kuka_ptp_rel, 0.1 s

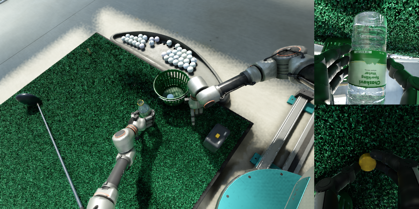R joints 50 50 -78 111 59 -82 -73, 516 -285 84, 0 0 -100, -70 72 0, 23, tips 0 -19 144, 23 15 144, 0 22 146, -23 93 137. L joints 74 13 -121 64 13 12 -21, 699 -80 150, 30 -77 -56, 93 36 0, 61, tips 0 42 145, 23 -34 147, 0 -36 147, -23 -33 147. Torso joints 28. Base. Camera 338 59 873, 42 -26 -87, -75 -64 -17

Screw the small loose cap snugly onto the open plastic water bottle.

R: GRIP(8.6)
R: SET_thumb({thumb_x 0.0, thumb_y -2.0, thumb_z 0.0})
R: SET_index({index_x 0.0, index_y 1.1, index_z 0.2})
R: SET_middle({middle_x 0.0, middle_y 1.0, middle_z 0.0})
R: SET_ring({ring_x 0.0, ring_y -2.2, ring_z 1.6})
L: GRIP(36.9)
L: SET_thumb({thumb_x 0.0, thumb_y -14.1, thumb_z -3.0})
L: SET_index({index_x 0.0, index_y 7.9, index_z -1.0})
L: SET_middle({middle_x 0.0, middle_y 7.2, middle_z -1.0})
L: SET_ring({ring_x 0.0, ring_y 7.3, ring_z -0.9})
